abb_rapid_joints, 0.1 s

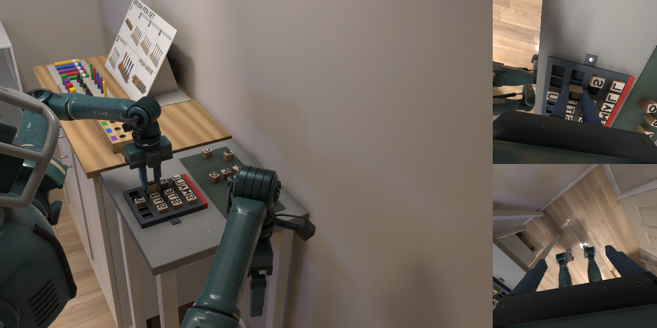R joints 101 18 -72 80 -83 113 -115, 478 -65 169, 0 0 -100, 0 -100 0, 110. L joints 74 98 -62 127 -81 98 -39, 293 407 52, 0 0 -100, 93 36 0, 23. Torso joints 299. Base. Camera 359 -667 837, 14 82 -56, 99 -14 3
T_ROB_R: MoveAbsJ [100.6,17.9,-71.5,80.0,-83.2,112.9,-114.8], vmax, fine, tool0;
T_ROB_R: g_MoveTo 110.0;
T_ROB_L: MoveAbsJ [74.3,98.3,-62.0,127.0,-80.7,98.4,-38.6], vmax, fine, tool0;
T_ROB_L: g_MoveTo 22.9;
Set_torso [299.2];
Set_base [0.0,0.0,0.0];

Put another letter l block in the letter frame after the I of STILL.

T_ROB_L: MoveAbsJ [73.7,98.5,-62.6,127.2,-81.2,97.4,-38.7], vmax, fine, tool0;
T_ROB_L: g_MoveTo 13.9;
Set_base [-0.1,0.0,0.0];
